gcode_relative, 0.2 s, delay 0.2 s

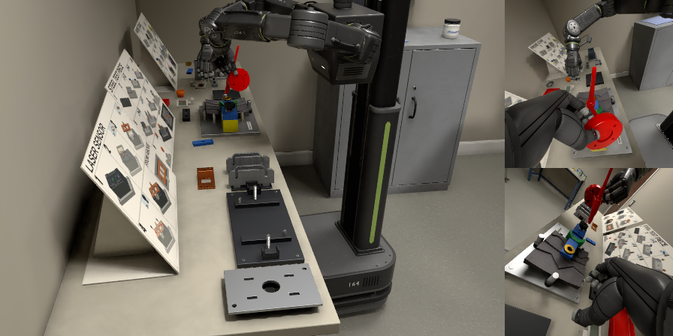R 474 -224 122, -1 1 -100, 33 94 0, 48, tips 12 9 104, 18 70 105, 3 70 105, -10 71 102, -23 72 92. L 440 77 221, -42 2 -91, -23 96 13, 11, tips 12 -27 104, 17 -50 106, 4 -50 106, -11 -50 102, -23 -47 92. Base. Camera 705 1520 644, -19 -86 -47, -98 22 0

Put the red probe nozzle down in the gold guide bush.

T1 G91 G1 X0.0 Y0.0 Z0.0 A0.0 B0.0 C0.0 S48.8
T2 G91 G1 X-7.3 Y-13.1 Z-0.2 A-1.5 B5.1 C2.2 S0.0
